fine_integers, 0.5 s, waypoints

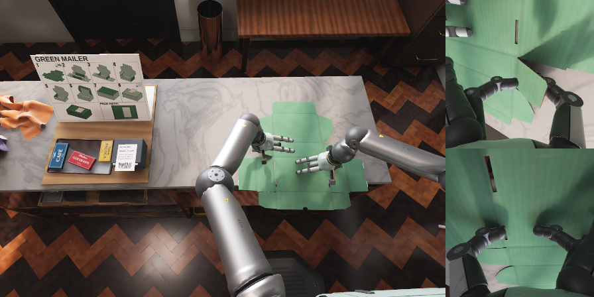R 567 -110 852, 10 -2 -99, 4 100 -2, 38, tips 0 -29 128, 23 104 127, 0 27 129, -23 102 129. L 647 109 881, 5 -44 -90, 6 90 -44, 20, tips 0 28 143, 23 -97 134, 0 -9 128, -23 -97 134. Base. Camera 200 338 1940, 40 -2 -92, -4 -100 1
56726,-10964,85236,526,30422,-318,3808,0,-2916,12846,2303,10417,12720,0,2663,12882,-2303,10225,12900,64677,10905,88124,706,30012,-6935,1956,0,2802,14321,2303,-9726,13356,0,-924,12768,-2303,-9727,13355,0,0,0

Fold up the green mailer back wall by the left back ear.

56693,-10986,84725,574,30378,-506,4092,0,-2929,12864,2303,10150,13024,0,2866,13174,-2303,10231,12892,64672,8877,91007,814,29756,-8141,6022,0,4437,12588,2303,-10274,12911,0,-3479,13338,-2303,-10276,12910,-6,-4,3
